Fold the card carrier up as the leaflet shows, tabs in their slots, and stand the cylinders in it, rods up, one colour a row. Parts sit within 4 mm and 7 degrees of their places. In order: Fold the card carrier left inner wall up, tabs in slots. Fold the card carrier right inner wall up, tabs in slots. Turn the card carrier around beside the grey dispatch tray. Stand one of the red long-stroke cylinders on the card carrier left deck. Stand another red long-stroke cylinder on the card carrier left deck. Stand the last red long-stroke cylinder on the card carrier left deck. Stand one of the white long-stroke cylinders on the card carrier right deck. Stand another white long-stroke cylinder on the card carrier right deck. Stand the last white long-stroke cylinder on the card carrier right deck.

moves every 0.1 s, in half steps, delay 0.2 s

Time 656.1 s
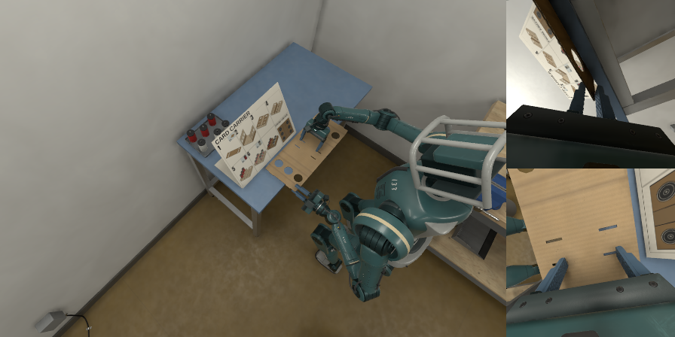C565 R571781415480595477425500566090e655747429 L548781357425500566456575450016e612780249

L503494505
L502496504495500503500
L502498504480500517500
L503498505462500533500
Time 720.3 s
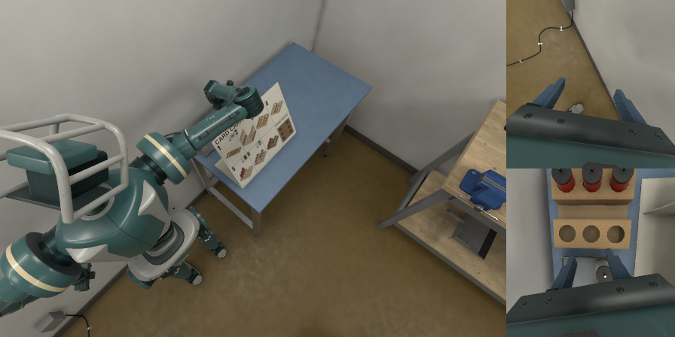C565 R466757446518595525584499445053e498664386 L298831260466594500486495599090e295713230

hold
R499504496
hold
hold
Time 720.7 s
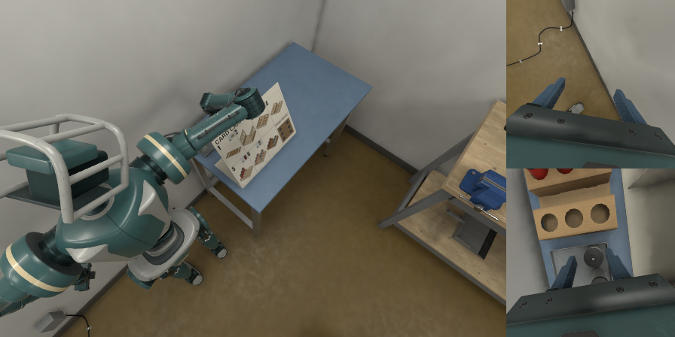C565 R465760440521594526578500437053e498664386 L299831260466594500486495599090e295713230

hold
R502522498
R503544497
R502550500
R500540500500502500481
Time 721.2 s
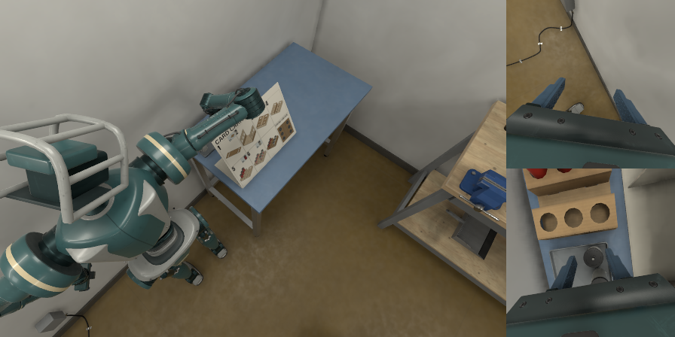C565 R465764440521594526578500437053e497665388 L298831259466594500486495599090e295713230

R500524498
R500508498500500500500
R500500500
R500496500
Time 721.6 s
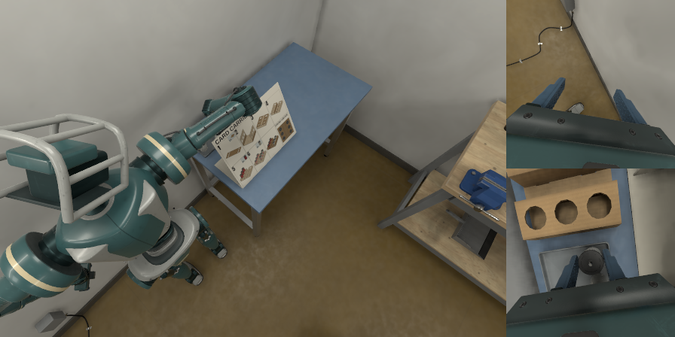C565 R466771440521594526578500437039e495667391 L298831260466594500486495599090e295713230

R500478502500502500493
R506456507498506500504
R528436525497516497500
R552432544497528495500
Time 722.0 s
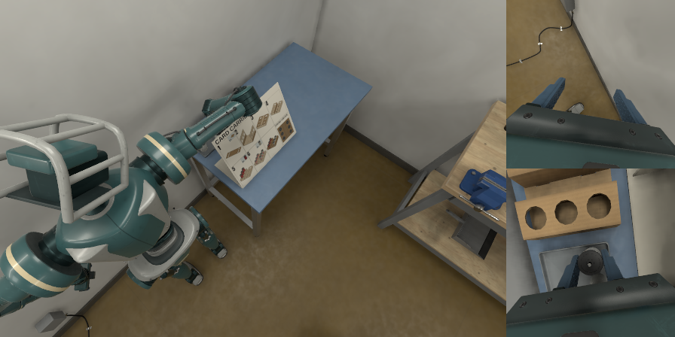C565 R466768440522594526577500436039e497665389 L298831260466594500486495599090e295713230

R579450553498534498500e509496484
R589478551502534502500e508502488
R569506534505524503500
R536524515504512501500
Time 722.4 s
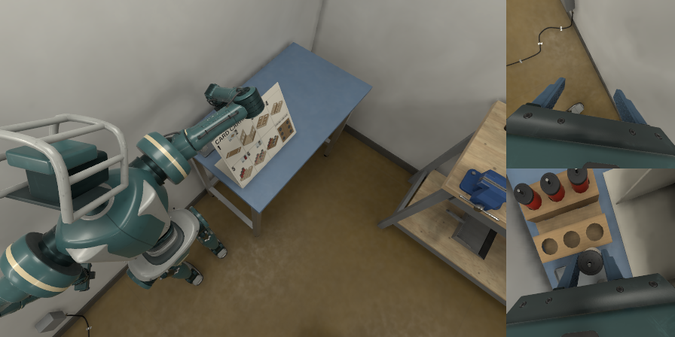C565 R476757448527594519565497424039e498664386 L298831260466594500486495599090e295713230

R513522503502504500500
hold
hold
hold
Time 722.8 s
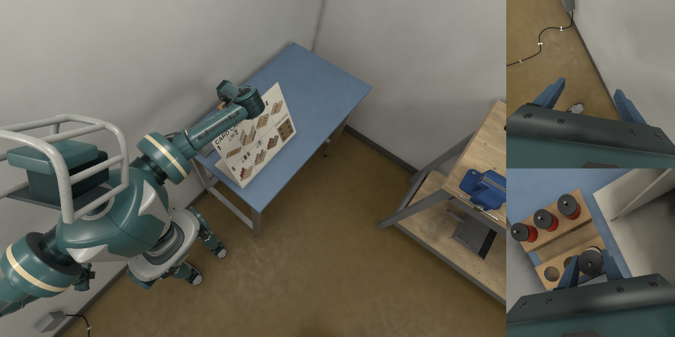C565 R486760452528594518555500417039e498665386 L298831260466594500486495599090e295713230

hold
hold
R498500498
hold
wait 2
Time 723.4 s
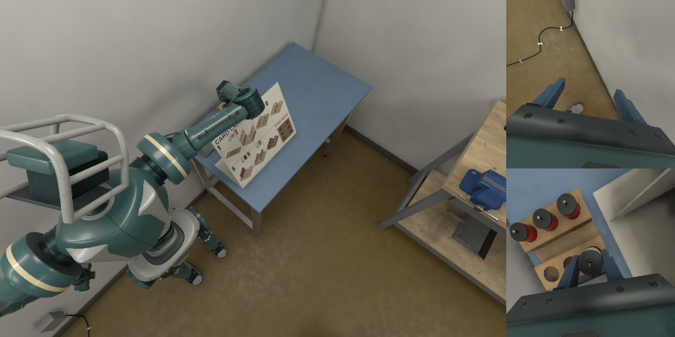C565 R486760452528594518555500417039e498665387 L299831260466594500486495599090e295713230

R502506500
R504514499
R503522497
R502526498
R500534500
